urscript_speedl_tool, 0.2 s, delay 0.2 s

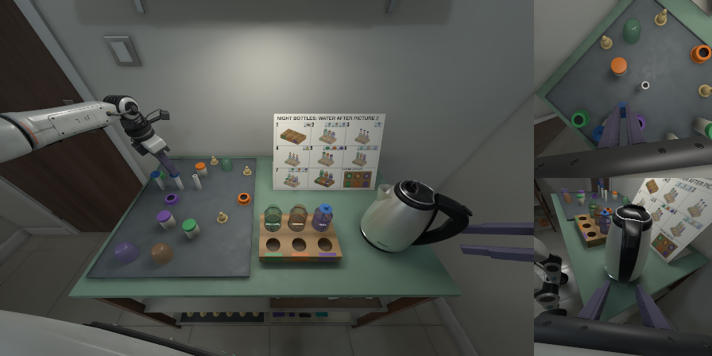R 511 427 219, -60 68 41, 57 0 82, 55. L -357 449 505, 11 98 14, 78 0 -62, 12. Base. Head 12 44. Camera 556, 0 69 72, 100 0 0

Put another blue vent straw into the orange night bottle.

speedl(in_tool([0.000, 0.000, 0.000, 0.00, 0.00, 0.00]), a=5) # right
rq_move(145) # right
speedl(in_tool([0.014, 0.000, -0.078, 0.00, 0.00, 0.00]), a=5) # left
rq_move(237) # left
set_base([0.000, 0.000, 0.00])
set_head([0.00, 0.00])
